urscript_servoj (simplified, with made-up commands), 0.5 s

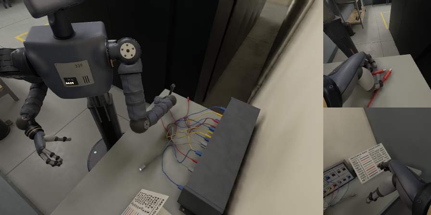R joints -43 8 9 138 74 -43 -2, 314 -116 242, 22 86 -46, 97 -14 20, 96, tips 15 -12 123, 21 106 124, 4 106 125, -13 107 122, -28 104 102. L joints 39 -2 136 104 -69 -63 131, -76 428 3, -38 33 -86, 54 84 9, 11, tips 17 -29 106, 17 -65 108, 6 -44 74, -10 -40 66, -22 -39 59. Torso joints 881. Base. Camera 749 209 979, -62 16 -77, 22 98 3
right: servoj([-0.7489, 0.1358, 0.1495, 2.4050, 1.2851, -0.7509, -0.0324])
right: rq_move(0)
right: set_thumb([0.015, -0.012, 0.123])
right: set_index([0.021, 0.106, 0.124])
right: set_middle([0.004, 0.106, 0.125])
right: set_ring([-0.013, 0.107, 0.122])
right: set_little([-0.028, 0.104, 0.102])
left: servoj([0.6762, -0.0268, 2.3718, 1.8064, -1.2118, -1.0931, 2.2807])
left: rq_move(226)
left: set_thumb([0.017, -0.029, 0.106])
left: set_index([0.017, -0.065, 0.108])
left: set_middle([0.006, -0.044, 0.074])
left: set_ring([-0.010, -0.040, 0.066])
left: set_little([-0.022, -0.039, 0.059])
set_torso([0.881])
set_base([0.000, 0.000, 0.0000])

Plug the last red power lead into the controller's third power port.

right: servoj([-0.7485, 0.1353, 0.1487, 2.4051, 1.2834, -0.7508, -0.0316])
left: servoj([0.6672, -0.0239, 2.3761, 1.7866, -1.2105, -1.0867, 2.2909])
left: rq_move(244)
left: set_thumb([0.017, -0.034, 0.106])
left: set_index([0.018, -0.060, 0.108])
left: set_little([-0.021, -0.039, 0.059])
set_base([0.000, 0.000, -0.0005])
